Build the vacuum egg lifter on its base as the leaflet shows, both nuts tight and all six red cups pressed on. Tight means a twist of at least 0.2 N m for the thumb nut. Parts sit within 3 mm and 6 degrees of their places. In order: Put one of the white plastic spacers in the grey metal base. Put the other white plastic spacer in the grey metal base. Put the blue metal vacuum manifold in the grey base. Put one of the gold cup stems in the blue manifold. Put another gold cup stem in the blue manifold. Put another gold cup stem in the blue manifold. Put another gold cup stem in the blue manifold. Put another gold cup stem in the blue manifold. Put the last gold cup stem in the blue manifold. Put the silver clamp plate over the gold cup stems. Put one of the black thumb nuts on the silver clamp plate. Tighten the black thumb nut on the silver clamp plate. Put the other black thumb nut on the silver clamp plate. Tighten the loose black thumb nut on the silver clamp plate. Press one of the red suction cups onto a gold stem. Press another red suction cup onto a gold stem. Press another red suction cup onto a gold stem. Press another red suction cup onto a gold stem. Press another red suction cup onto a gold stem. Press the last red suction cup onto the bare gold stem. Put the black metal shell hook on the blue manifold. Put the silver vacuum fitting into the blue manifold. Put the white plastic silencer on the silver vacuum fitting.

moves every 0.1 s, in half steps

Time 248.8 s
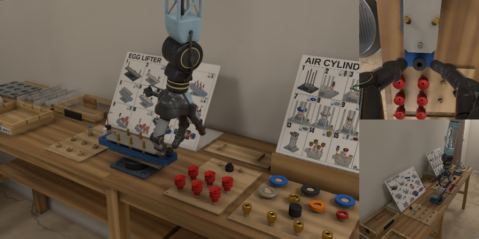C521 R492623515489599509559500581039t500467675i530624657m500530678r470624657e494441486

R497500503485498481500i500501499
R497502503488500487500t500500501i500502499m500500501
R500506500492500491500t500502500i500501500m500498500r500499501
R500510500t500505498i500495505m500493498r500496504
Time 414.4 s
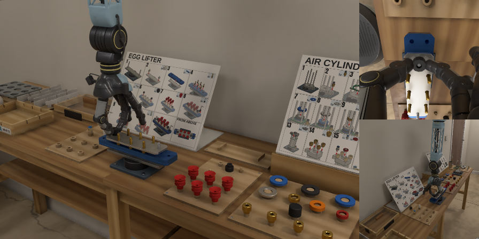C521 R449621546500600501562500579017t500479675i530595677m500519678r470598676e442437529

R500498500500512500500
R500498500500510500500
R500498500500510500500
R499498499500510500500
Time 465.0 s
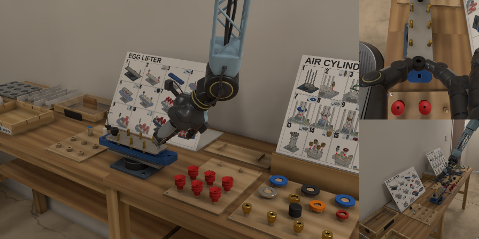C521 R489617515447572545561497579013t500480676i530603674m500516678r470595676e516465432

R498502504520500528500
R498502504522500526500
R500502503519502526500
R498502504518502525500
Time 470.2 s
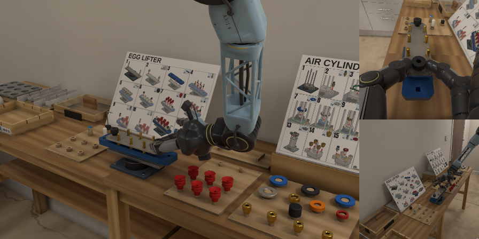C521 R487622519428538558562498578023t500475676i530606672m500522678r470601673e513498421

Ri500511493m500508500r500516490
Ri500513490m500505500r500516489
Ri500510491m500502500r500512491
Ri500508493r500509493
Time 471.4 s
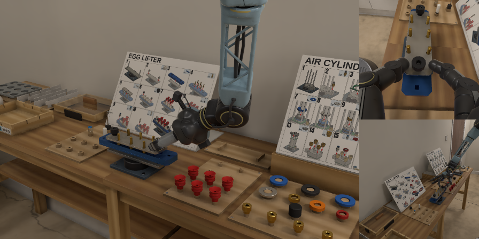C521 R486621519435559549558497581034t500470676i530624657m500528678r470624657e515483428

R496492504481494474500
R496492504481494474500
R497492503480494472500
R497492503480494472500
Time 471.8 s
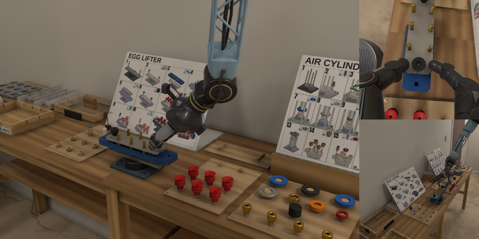C521 R486620519447576537555497584034t500470676i530624657m500528678r470624657e515467440

R496494504483492472500
R496494504483492472500
R497494503484488474500
R497496503487482474500
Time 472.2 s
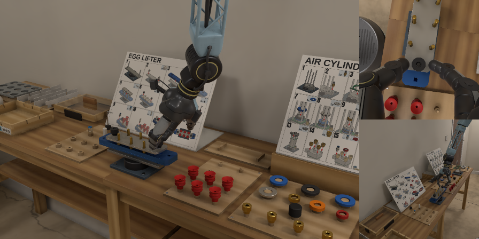C521 R486620520460588525548497588034t500470676i530624657m500528678r470624657e510452457

R496500504491478476500
R496500504491478476500
R496498501489478477500
R494498503490478477500m500499500
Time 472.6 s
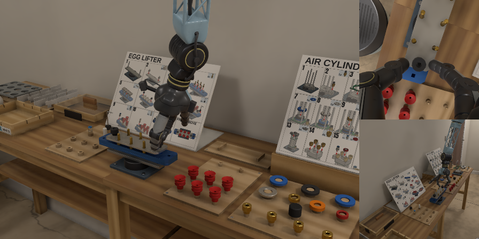C521 R485620520473595514533496594034t500470676i530624657m500528678r470624657e501444475

R494500503491478476500t500501500
R494500503491478476500
R497498503491480476500
R496500501489480477500
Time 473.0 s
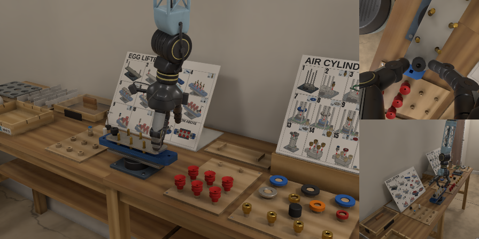C521 R485620520488599505518497598033t500471676i530624657m500527678r470624657e488438493

R496500501492484480500
R496500501492486483500
R497500500493490487500
R499500501496492490500
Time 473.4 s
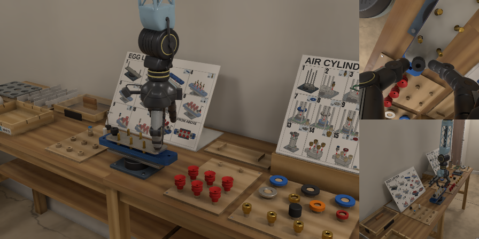C521 R484620520499600500508500600033t500471676i530624657m500527678r470624657e475436506

hold
hold
hold
hold
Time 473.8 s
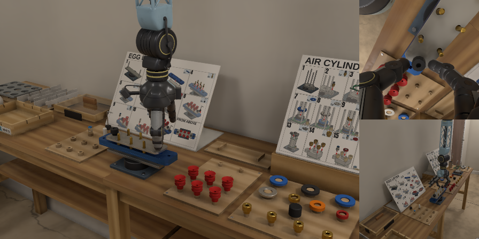C521 R484620520500600500507500600033t500471676i530624657m500527678r470624657e473436509

hold
R499502499
hold
hold
hold
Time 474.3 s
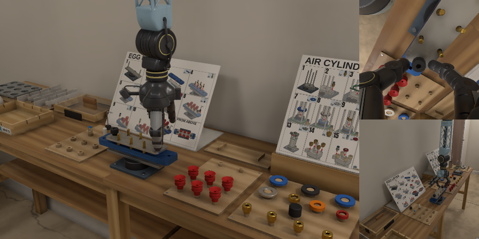C521 R484620520500600500507500600032t500471676i530624657m500527678r470624657e473436509

Rt500502500m500498500
Rt500504500m500495500
Rt500504500
Rt500504500m500495500
Rt500504500m500495500
Rt500504500m500499500
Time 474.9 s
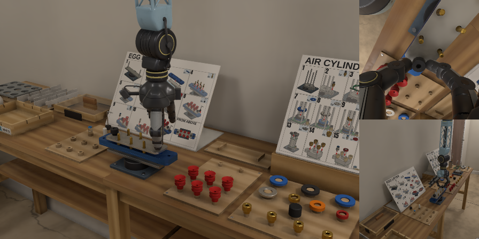C521 R484620520500600500507500600022t500476676i530624657m500522679r470624657e473436509

Rt500502499i500499501m500495498r500499501
Rt500506497i500496503m500488495r500495505
Rt500510496i500493506m500482493r500493506
Ri500492506r500492506
R500498500500502500500t500510497i500492506r500492506
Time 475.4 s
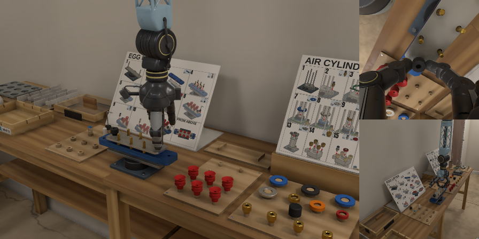C521 R484620520500600500507500600020t500477675i530618662m500520677r470617663e473436509

R500498500500510500500i500492506r500492506
R500498500500520500500i500492505r500492505
R500500500500532500500i500492505r500492505
R500500500500542500500i500492505r500492505
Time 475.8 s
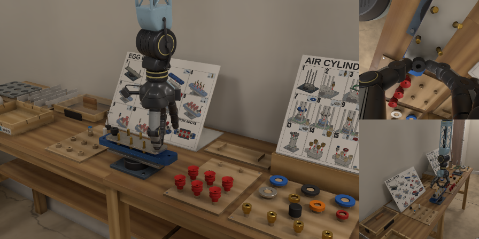C521 R484620520500600500521500598020t500477675i530608669m500520677r470607670e473436509

R500500500500546500500i500493504r500492505
R500500500500548500500i500493504r500492504
R500498500500550500500i500493504r500495502
R500498500500550500500
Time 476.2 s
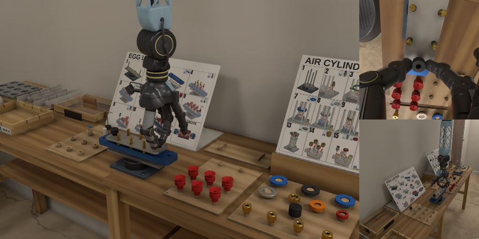C521 R484620520500600500554500584020t500477675i530599674m500520677r470598675e472436510

R499498501500548500500i500495503r500497501
R499498501500548500500
R500500500500546500500
R500500500500544500500
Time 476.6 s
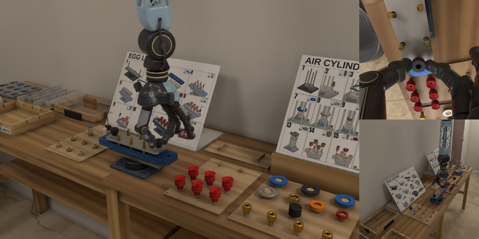C521 R484620520500600500580500560020t500476675i530595677m500520677r470595676e471436510

R497500500500538500500
R497500500500532500500
R499500501500524500500
R499500501500518500500
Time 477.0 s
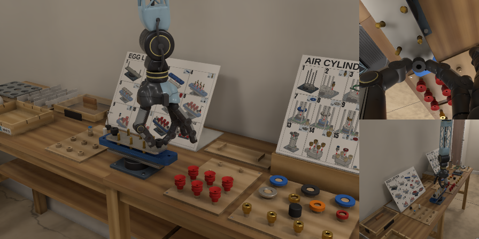C521 R484620520500600500592500538020t500477675i530595677m500520677r470595676e471436511

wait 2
Rt500509497m500485495
Rt500504499m500493498
Rt500499500m500499500
Rm500501500
Rt500499500
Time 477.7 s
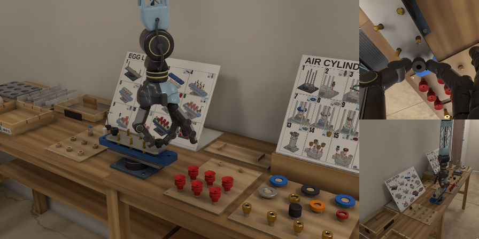C521 R484620521500600500594500534023t500475675i530595677m500522678r470595676e470436511

Rt500499500m500501500
Rt500498500m500501500
Rt500496500m500503500
Rt500497500
Rt500499500i500510495m500503500r500510495
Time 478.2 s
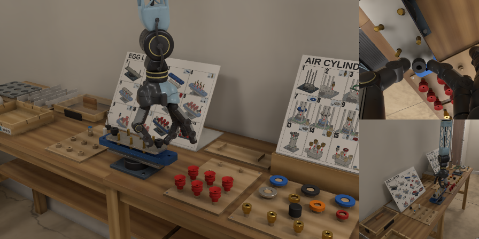C521 R484620521500600500594500535029t500472676i530595677m500524678r470596676e470437511

Rt500499500i500517491r500519489
R501500499500492500500i500521487m500502500r500520488
R501500499500480500500i500518487r500517488
R500498500500464500500i500512491r500511492
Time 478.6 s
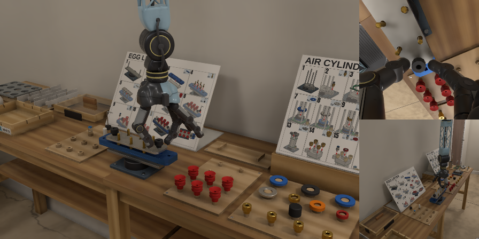C521 R484620520500600500590500544032t500471676i530618662m500527678r470619662e471437511

R500498500500448500500i500508493r500507494
R500500500500438500500r500504497
R500500500500434500500i500502498
R500500500500432500500i500503497r500501499
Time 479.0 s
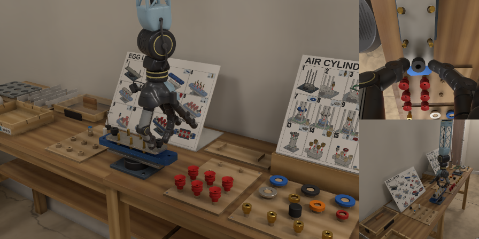C521 R484620521500600500560500580032t500471676i530621661m500527678r470625657e472436510

R500500500500432500500i500503497
R499500499500436500500i500505496
R499500499500442500500i500503497r500503497
R500500500500452500500
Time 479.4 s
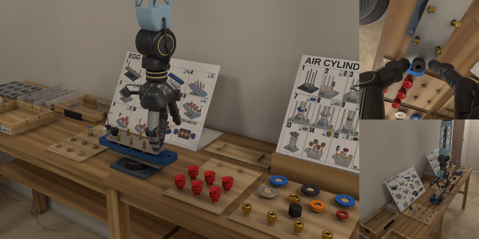C521 R484620520500600500518500598032t500471676i530620661m500527678r470621660e472436509

R500500500500464500500i500505496
R500500500500480500500i500505496
hold
hold
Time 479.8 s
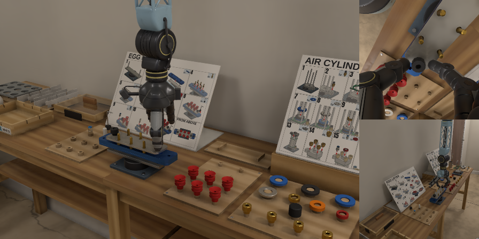C521 R484620521500600500505500600032t500471676i530624658m500527678r470622660e473436509

R500498500500500500500t500502500m500497500r500503497
Rt500505500i500501499m500495500
Rm500495500
Rt500504500m500495500
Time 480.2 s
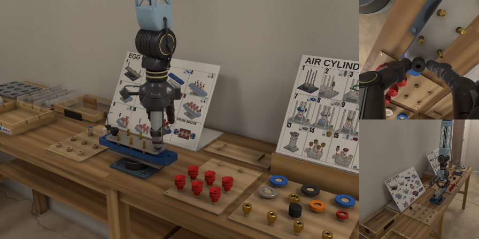C521 R484620520500600500505500600024t500475676i530625657m500522678r470621660e473436509

Rt500499500m500495500
Rt500499500m500495500
Rt500504499i500499501m500495498r500503497
Rt500509497i500495504m500489495r500499500
Rt500513496i500493506m500484493r500496503
Ri500493506r500494505
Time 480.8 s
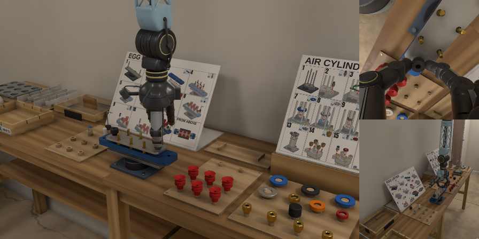C521 R484620521500600500505500600020t500476675i530621660m500519678r470616665e473436509

R500500500500502500500i500492506m500484493r500495504
R500500500500510500500i500492506r500496502
R500500500500522500500i500492506m500484494r500497502
R500500500500532500500i500492505r500497502
